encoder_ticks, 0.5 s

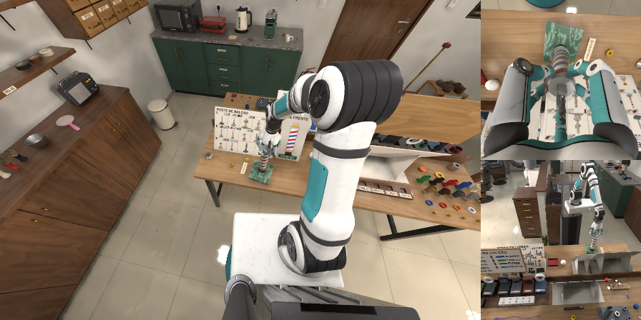R joints -7 24 115 1 41 -22, 532 65 245, -1 1 -100, 88 48 0, 43, tips 0 -30 144, 29 -9 145, 18 24 144, -17 24 144, -29 -10 145. Torso joints 804. Base. Camera 12 190 937, 54 2 -84, 3 -100 0
1964,2324,3352,2057,2518,1801,43,0,-30,144,29,-9,145,18,24,144,-17,24,144,-29,-10,145,804,0,0,2048

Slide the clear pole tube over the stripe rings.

1959,2317,3357,2046,2513,1813,25,0,-20,141,13,-4,137,8,11,138,-9,12,137,-12,-4,137,804,0,0,2048
